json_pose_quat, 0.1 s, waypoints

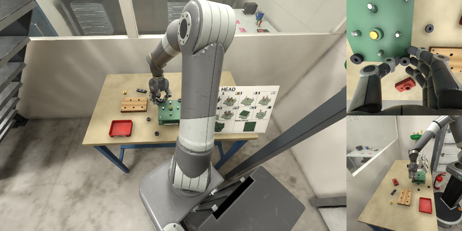R 526 -171 126, 0 0 -100, 58 82 0, 23, tips 0 -23 175, 30 15 176, 0 23 179, -30 15 176. Base. Head -36 55. Camera -2 114 795, 46 -34 -82, -59 -81 0
{"arm": {"position": [0.526, -0.171, 0.126], "rotation": [0.001, 0.304, 0.953, 0.001], "gripper": 0.023, "thumb": [0.000, -0.023, 0.175], "index": [0.030, 0.015, 0.176], "middle": [0.000, 0.023, 0.179], "ring": [-0.030, 0.015, 0.176]}, "base": [0.000, 0.000, 0.000], "head": [-0.629, 0.960]}

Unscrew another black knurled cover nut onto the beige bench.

{"arm": {"position": [0.528, -0.171, 0.127], "rotation": [0.001, 0.175, 0.985, 0.001], "gripper": 0.008, "thumb": [0.000, -0.012, 0.172], "index": [0.030, 0.016, 0.176], "middle": [0.000, 0.014, 0.176], "ring": [-0.030, 0.016, 0.176]}, "base": [0.000, 0.000, 0.001], "head": [-0.624, 0.960]}
